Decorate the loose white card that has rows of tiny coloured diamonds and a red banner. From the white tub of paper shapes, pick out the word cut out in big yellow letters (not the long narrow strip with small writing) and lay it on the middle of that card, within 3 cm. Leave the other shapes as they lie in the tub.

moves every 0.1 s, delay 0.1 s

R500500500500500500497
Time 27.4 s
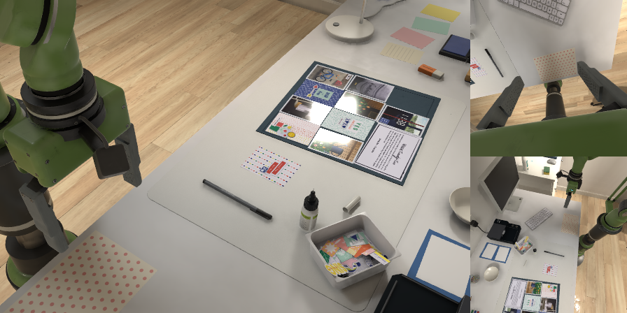C544 R463605337500600500444500417104

R506502501501501499500
R516504501502502497492
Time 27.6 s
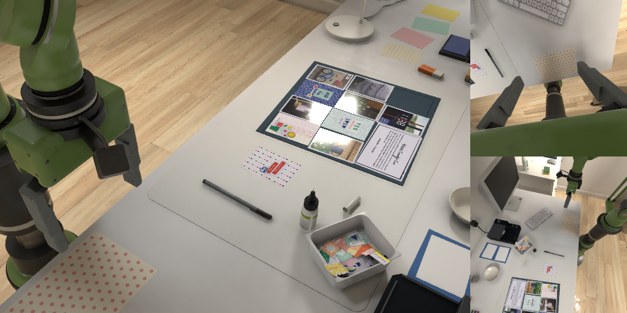C544 R463605337500600500444500417102

R527508502504503496500
R534510504505504494494
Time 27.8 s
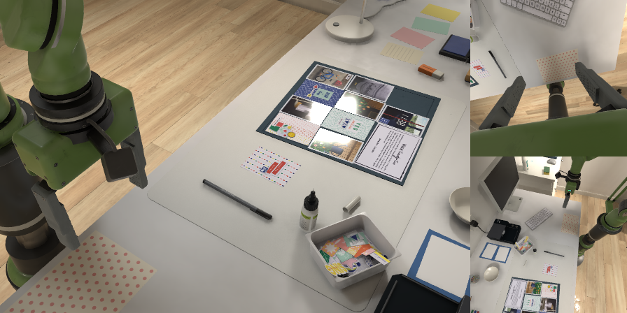C544 R466606338502600501443502418096

R539513505506505493500
R544514505506505492493
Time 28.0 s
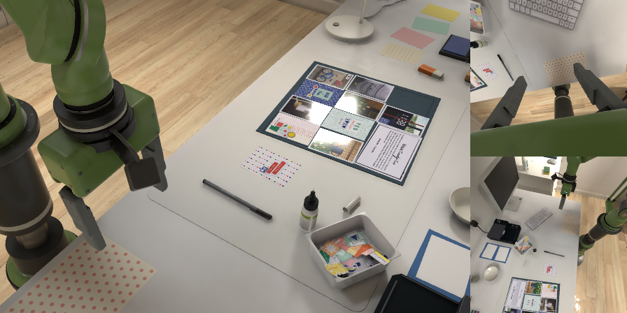C544 R473608339506600505441508420090

R547515505507506491500
R549516505508507490492
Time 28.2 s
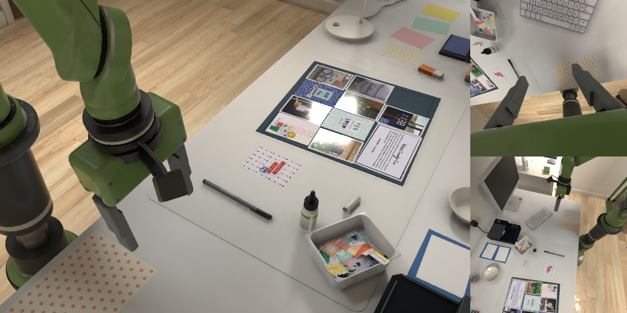C544 R481611340511599509438514422083

R549518505509507489500
R550520506509507488491
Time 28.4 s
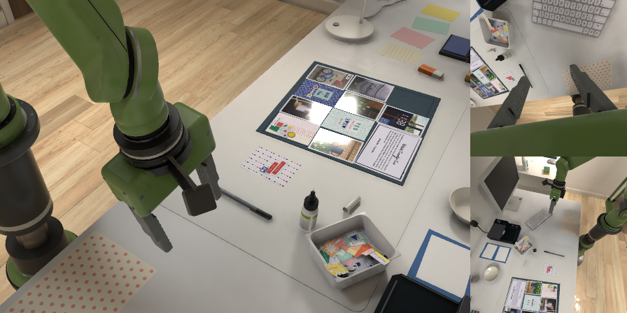C544 R488613341516598513436520425076

R549520506509508488500
R547519506510509488491
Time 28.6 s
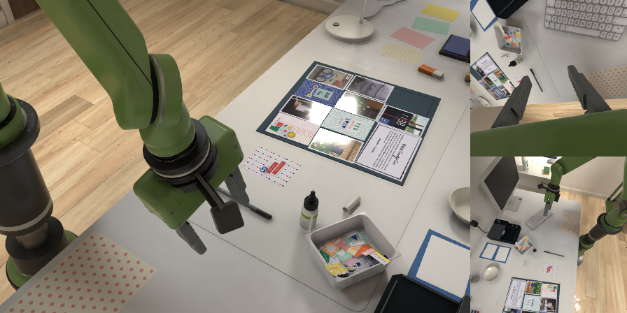C544 R500618342525595519435531431067

R544519505510508488500
R541519505510508487492
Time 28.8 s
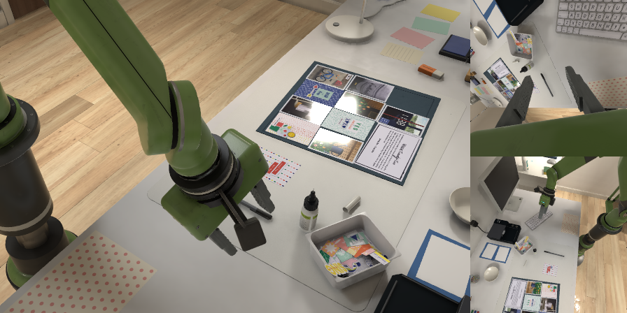C544 R509621344533591524433540437059

R537520504509508487500
R534519504509508488492
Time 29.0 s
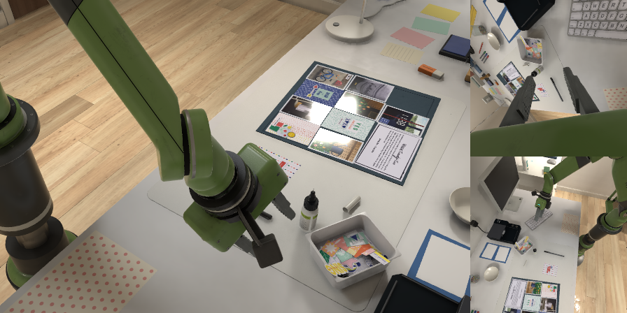C544 R514624345539588527434547442053

R529519504509508488500
R525517504509508489494
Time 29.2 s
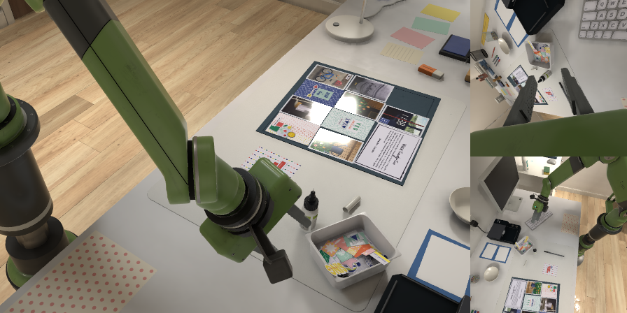C544 R523629346549582530435557450045

R520516503508507489500
R517515503508507490495
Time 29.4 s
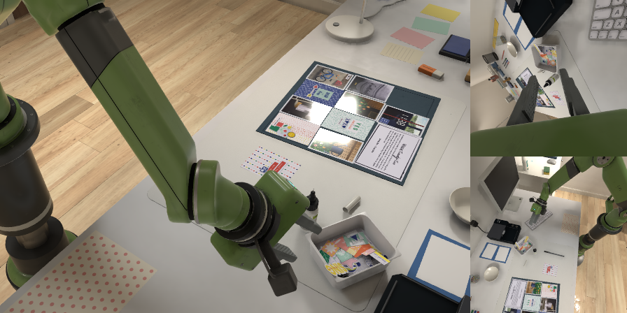C544 R527632347556576532437565457039

R513514502507506491500
R511513502506506492497
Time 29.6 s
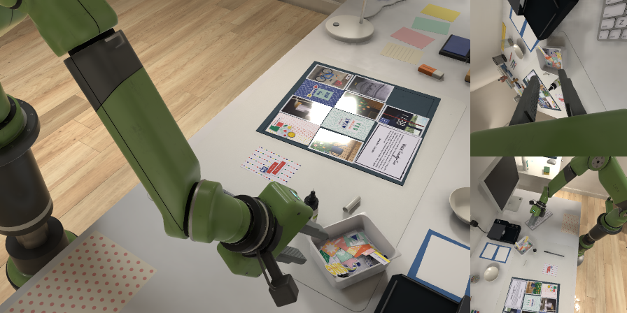C544 R530635347562571534439571464034

R508511501505505493500
R506509501505504494500
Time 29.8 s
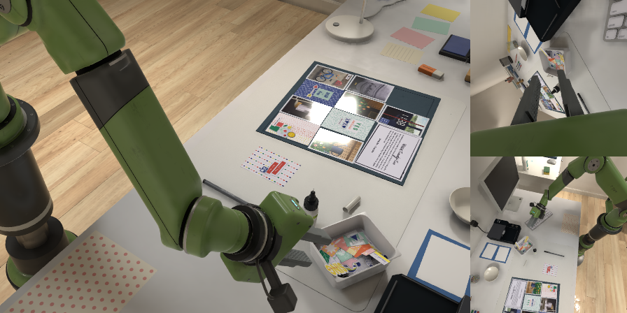C544 R532638348567566534442575469031

R503506500
hold
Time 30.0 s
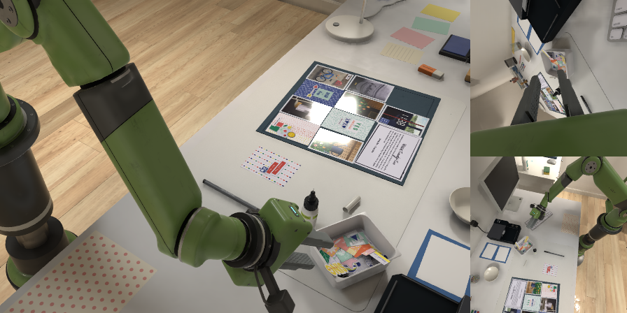C544 R533639348570563535444578472031

hold
R500501500
R501506502
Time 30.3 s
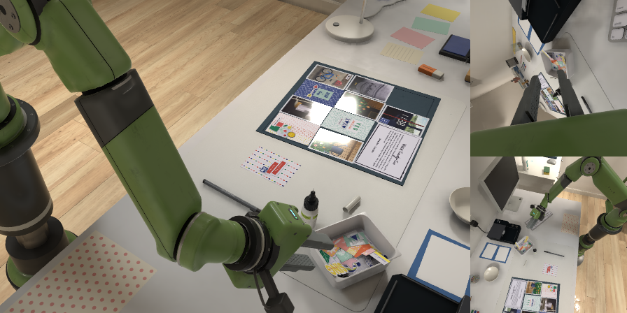C544 R533640348570562535444578473031

R502513503500501499497
R502519505
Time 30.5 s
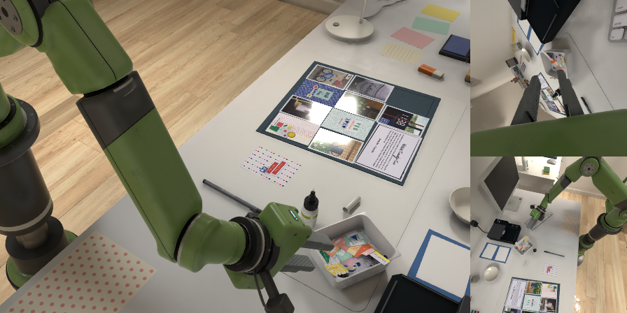C544 R533641348570562535444578473031

R502523506501501499494
R504525507
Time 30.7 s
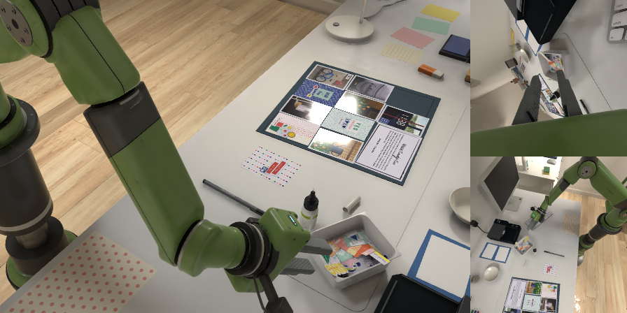C544 R534645349571561534445579473026

R505524506
R506522506500501499500
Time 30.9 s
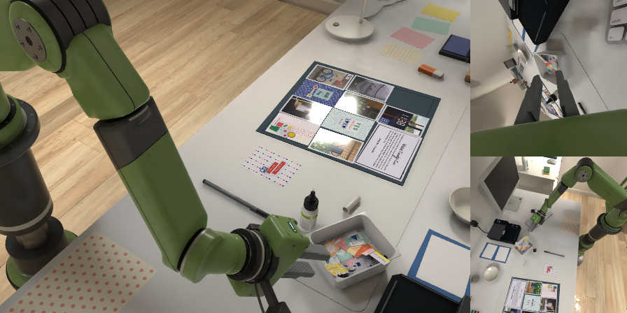C544 R535650350571561535445579474025

R505519505500501499496
R506516505501501499500
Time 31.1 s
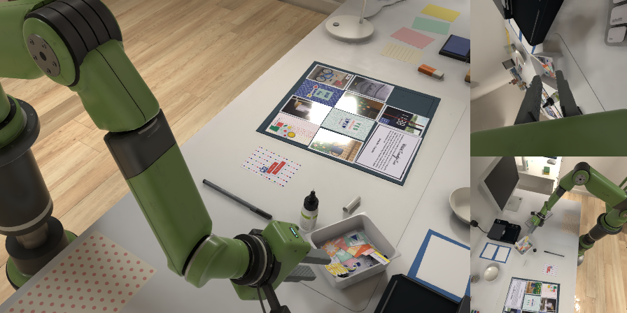C544 R536654351572560534445580475023

R506512503
R505508503500500499500
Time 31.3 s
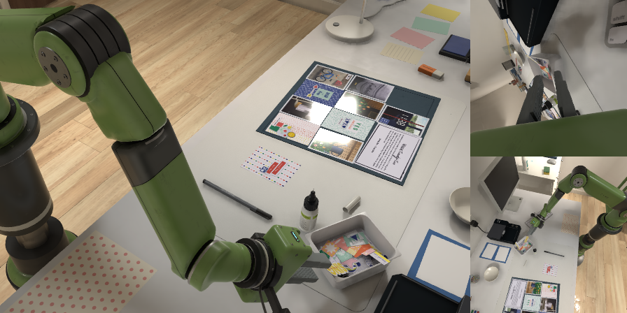C544 R537657352572560534446580475021

R504505502
R503502501500501499500
